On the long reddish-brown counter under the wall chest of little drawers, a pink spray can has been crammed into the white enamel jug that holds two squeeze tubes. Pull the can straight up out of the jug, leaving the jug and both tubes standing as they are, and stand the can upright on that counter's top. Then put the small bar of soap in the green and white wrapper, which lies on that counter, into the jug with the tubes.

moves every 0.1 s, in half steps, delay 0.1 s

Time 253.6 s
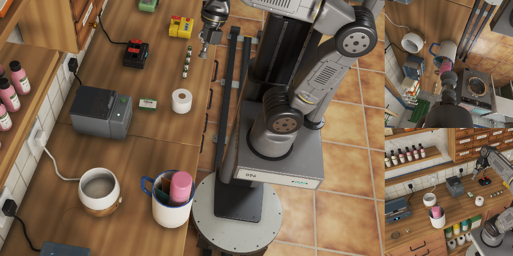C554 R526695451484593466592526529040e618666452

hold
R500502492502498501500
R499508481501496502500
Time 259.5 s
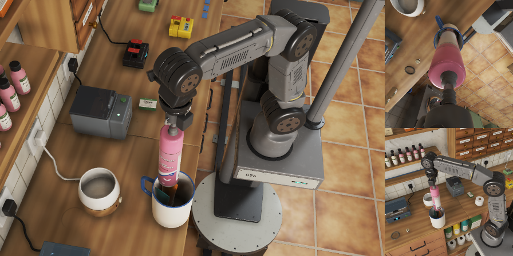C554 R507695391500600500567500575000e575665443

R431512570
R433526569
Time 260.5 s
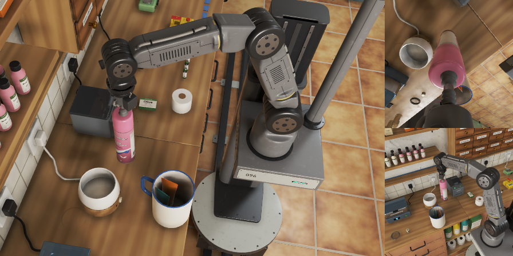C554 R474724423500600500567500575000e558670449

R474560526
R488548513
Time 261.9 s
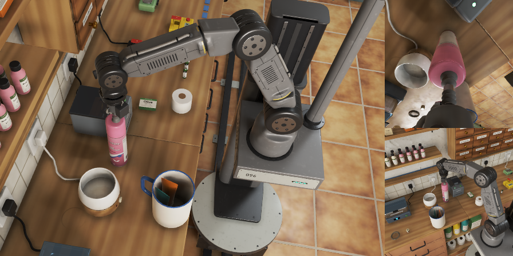C554 R469738428500600500567500575040e552673451

R528472556504486509500
R536484579506482514500
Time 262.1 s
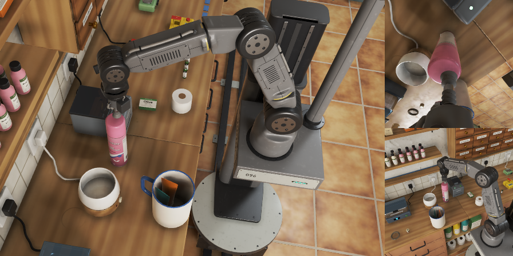C554 R470734431498600501564501576040e555671451

R541500592508478517500
R545512598508476517500
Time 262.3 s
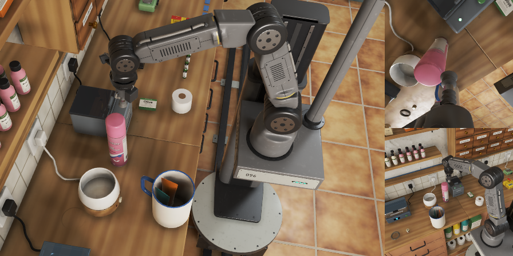C554 R474732439492600503559502581040e563668453

R546524596510476515500
R545538592512474516500
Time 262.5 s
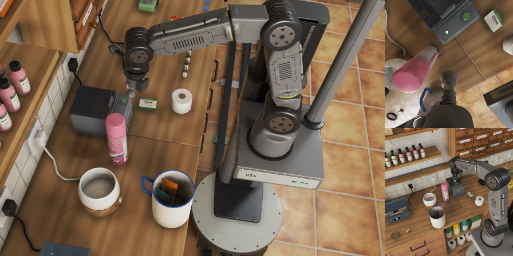C554 R479733450485599504551504586040e571665453

R541550582512474516500
R535566574510474509500
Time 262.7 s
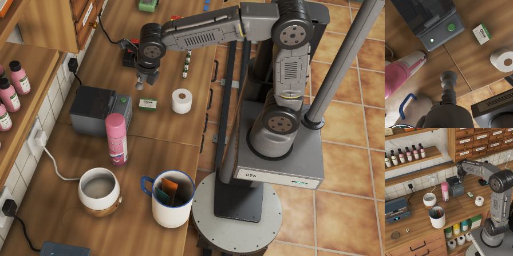C554 R484738461478597507542503591040e578663453

R529580566510474503500
R524590556508476500500
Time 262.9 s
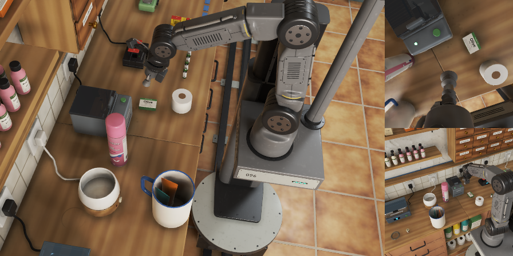C554 R488745469474596508532501595040e581663454

R522592548508476500500
R518588540506478500500e463510529
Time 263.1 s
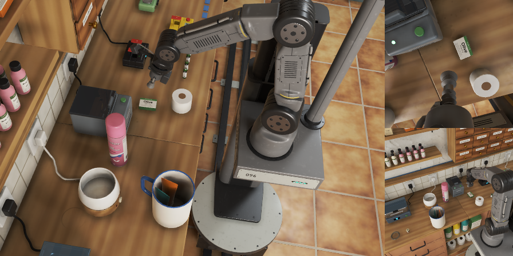C554 R491755475473596509523498597040e578663455

R514582531506482500500e462512533
R511560522506488500500
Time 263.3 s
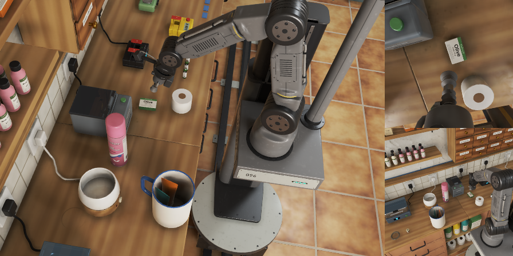C554 R493765480472596509514495599040e574665458

R507538512504492499500
R503518505
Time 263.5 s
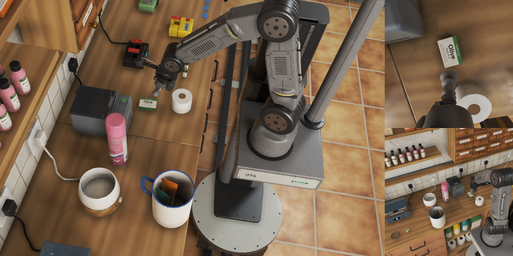C554 R494772483472595509509493599040e571666461

R502506501500498500500
hold
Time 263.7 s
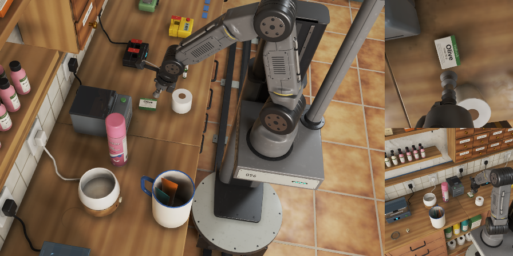C554 R495774483472595510508492599040e569666462

hold
R498506501499500496500
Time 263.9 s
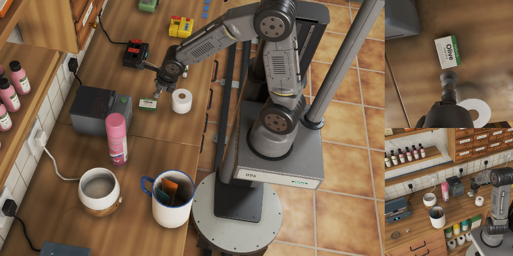C554 R495774483472595509507492599040e569666462

R494512500496502491500
R489522501493502481500
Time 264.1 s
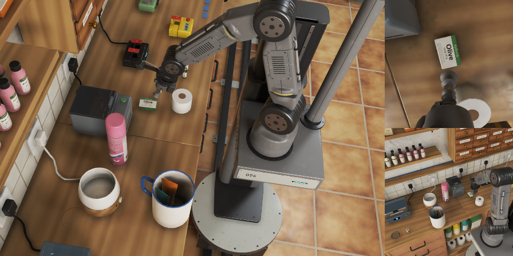C554 R495775483474596509507493599040e567667463

R486532504491500475500
R484536506491500473500
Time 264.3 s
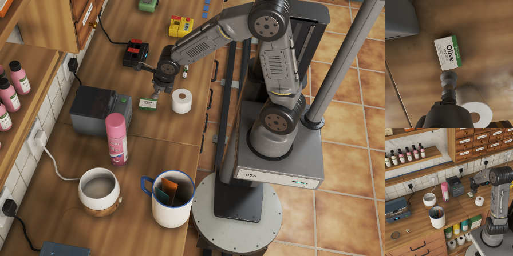C554 R494777483479598507507495600040e565668464

R484536504491502473460
R489530501493502479500
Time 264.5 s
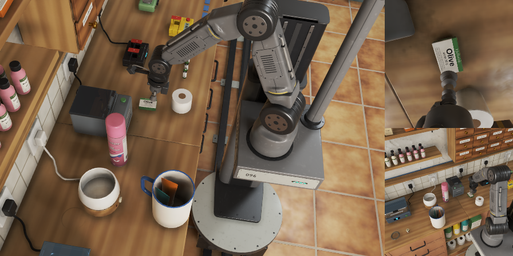C554 R492781484490599503507497600040e558672467

R494524500496500491500
R498518499499500498500
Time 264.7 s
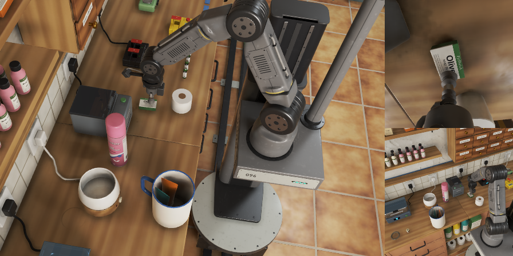C554 R490785484499600501507500600040e553675469

R500516500
R500510500
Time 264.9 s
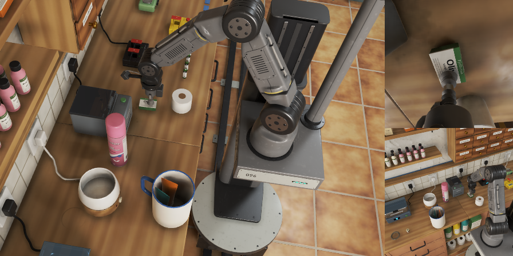C554 R490787484500600500507500600000e551676470

R500504500
hold
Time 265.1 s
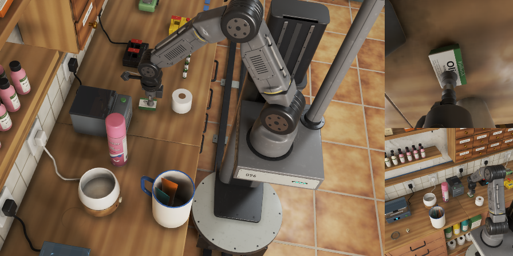C554 R490788484500600500507500600000e550677470

hold
R501488498
R502470494500498500500
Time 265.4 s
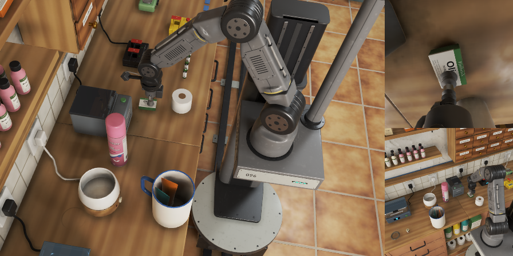C554 R490788484500600500507500600000e550677470

R505442481499490504500
R507418467499482510500
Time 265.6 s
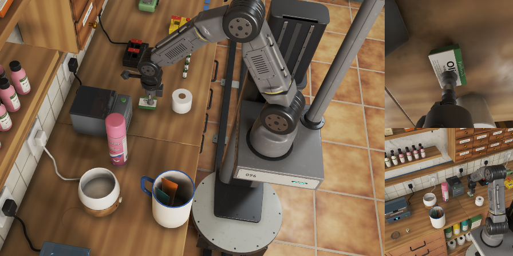C554 R490785484500600500507500600000e552675469

R513406454498476516500
R514406444497472518500
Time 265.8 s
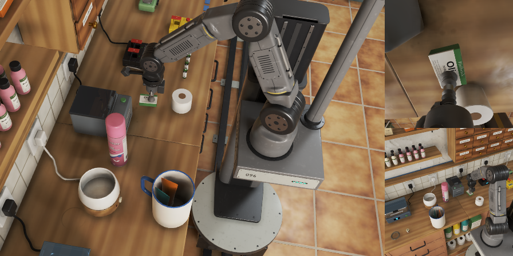C554 R491776480496600500500500600000e559671466

R518412436497470518500
R520420429500468516500
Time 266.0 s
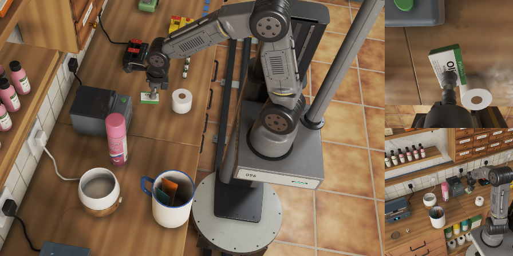C554 R493765474489599498489501599000e569666461

R522434421499468510500
R521448417498470499500
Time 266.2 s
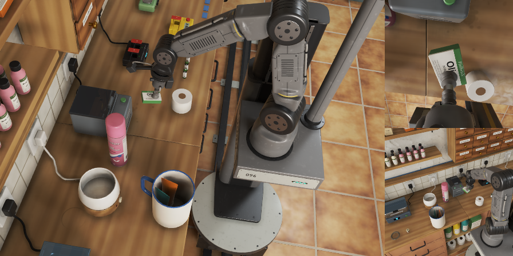C554 R495756466482598496477500597000e578663456

R523462411497470487500
R524474405495470480500
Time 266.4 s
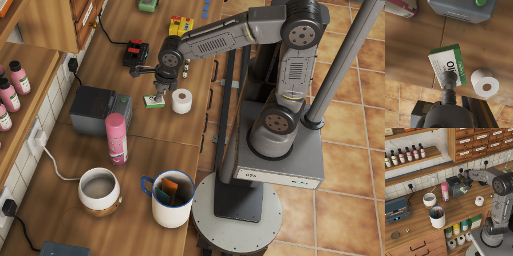C554 R498750457482598493466500594000e584662452

R526482401494470478500
R526488401494468478500
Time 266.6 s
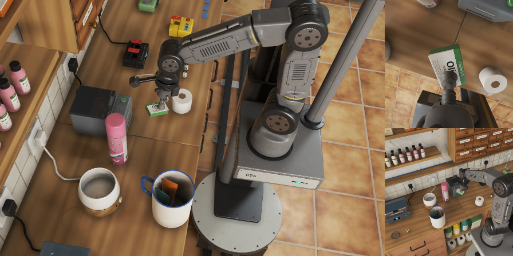C554 R500747446491599491455504589000e585662451

R527496397492468477500
R530502394491470479500
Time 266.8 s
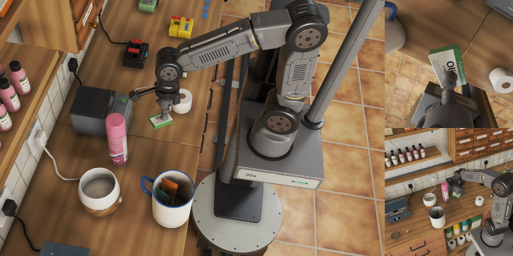C554 R504745435500599488445510583000e583663450

R529500396489470480500
R529496396487470480500e455508504
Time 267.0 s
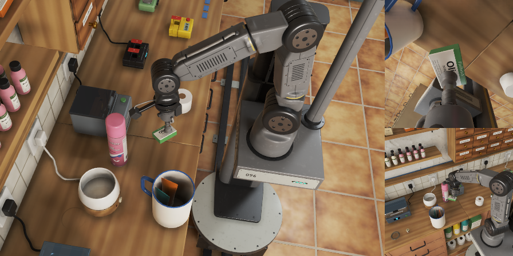C554 R507746423510598486437517576000e580663450

R530496394487472480500
R531496397485472479500
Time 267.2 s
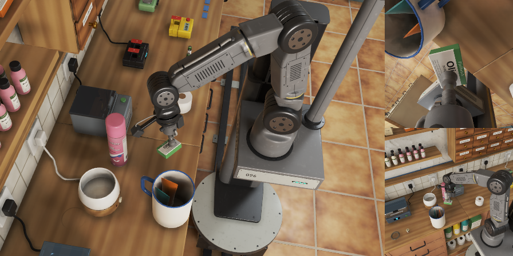C554 R510745411520597483430526567000e575664450

R531498397485472481500
R526500408484476483500
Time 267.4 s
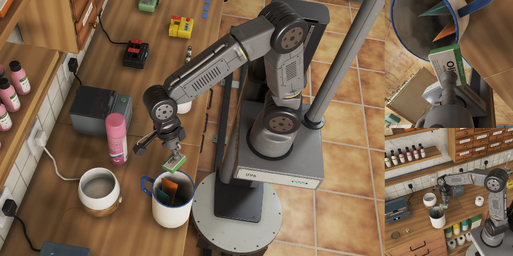C554 R514745400529594481426535557000e569665450

R519500433489484489500
R512498458491490493500
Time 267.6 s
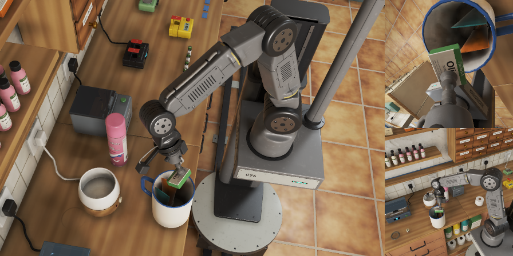C554 R517745389537590479423543548000e563668448

R505498481
hold
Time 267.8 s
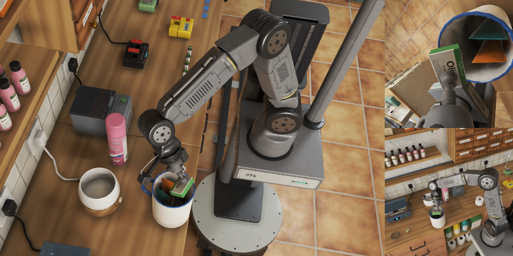C554 R518745384541589478422546543000e560669447

R500500500500500500500
hold
R498502501
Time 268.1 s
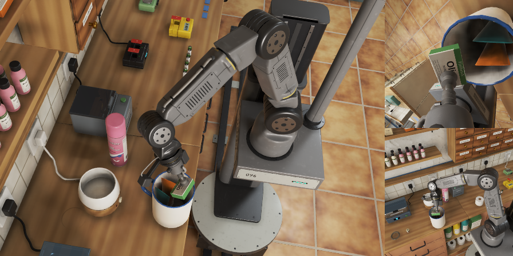C554 R519745383541588478422547542000e560669447

R498506501
R498512501
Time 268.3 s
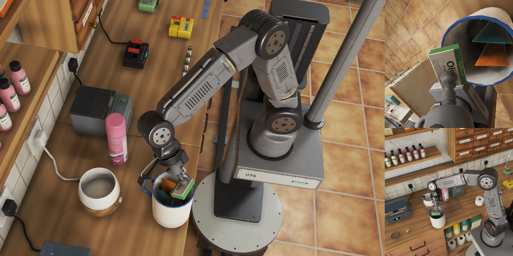C554 R518745383541588478422547542000e560669447

R498520501
R499524502
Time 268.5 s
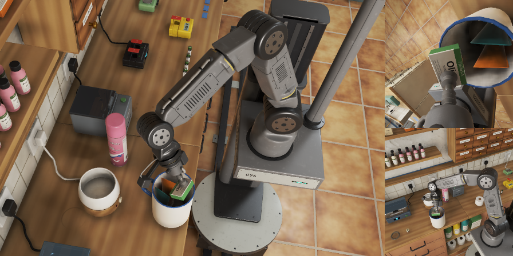C554 R518747383541588478422547542000e558670447

R500522500
R498516499
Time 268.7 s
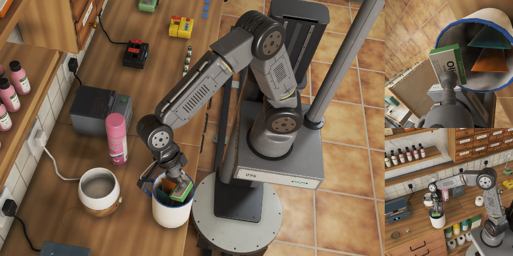C554 R518749384541588478422547542000e558670447

R495512503
R495510505
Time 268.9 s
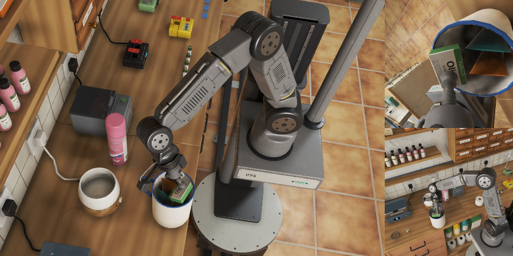C554 R518751384541588478422547542000e557670447

R495508503
R498508501503500505500
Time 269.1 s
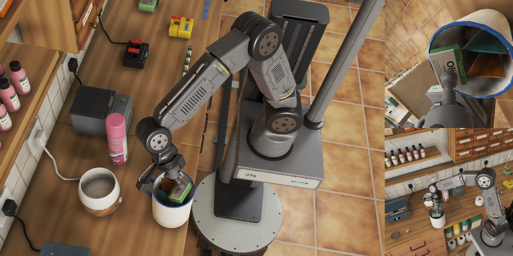C554 R517752384541588478422547542000e556671447

R500508500508500517500
R504508499513500527500
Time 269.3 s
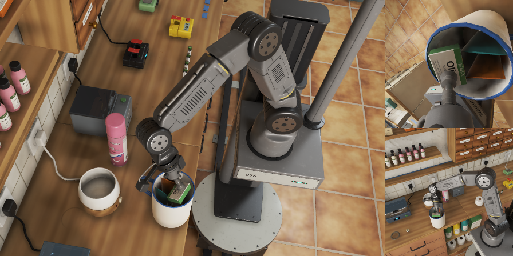C554 R517753384538590479421544543000e556671447

R507512498517500530500
R505512497519500530500
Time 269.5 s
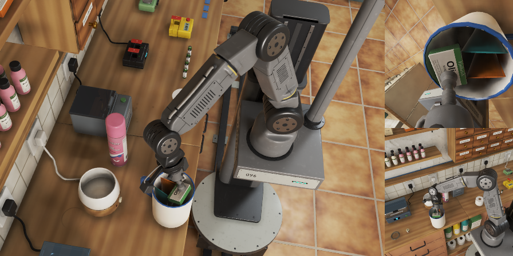C554 R517754384528595484417532545000e560669446

R505514497518500532500
R505518497516500532500
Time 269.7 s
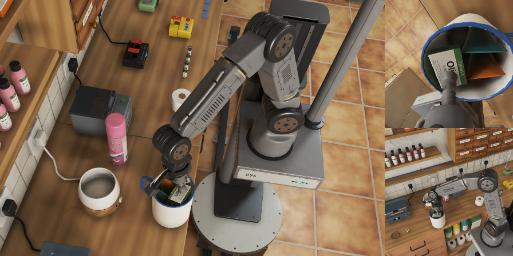C554 R518756384517598491414519547000e564668444

R502528499512500524500
R501540498510500517500
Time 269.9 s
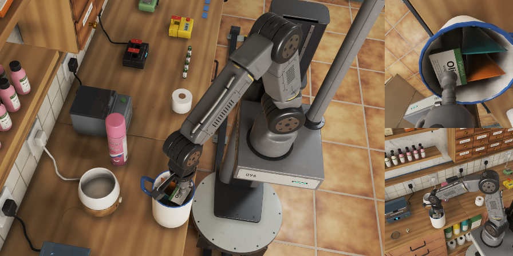C554 R518758383505600497412506548000e567667442

R498550499e472512494
R496554501
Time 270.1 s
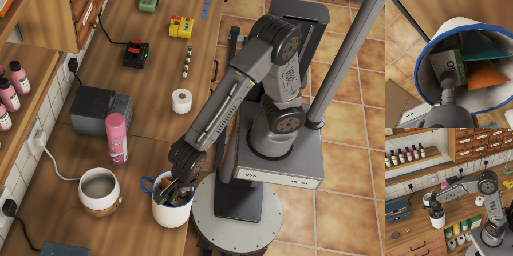C554 R518763383500600500412500548000e566667441

R496550501
R500542500
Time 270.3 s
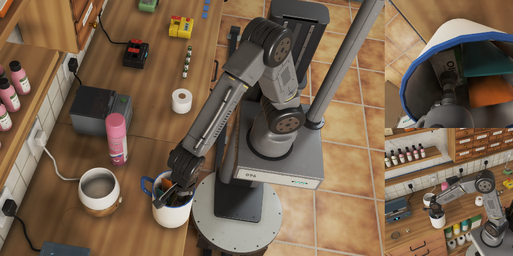C554 R518769383500600500412500548000e562669440

R502526501
R501514502500500500530
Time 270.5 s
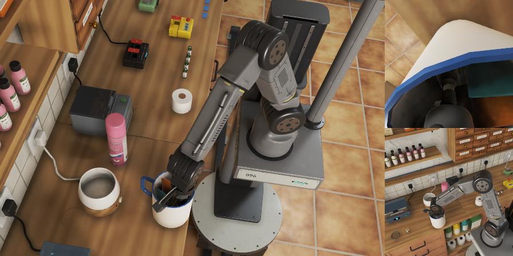C554 R518774383500600500412500548000e559671439

hold
hold
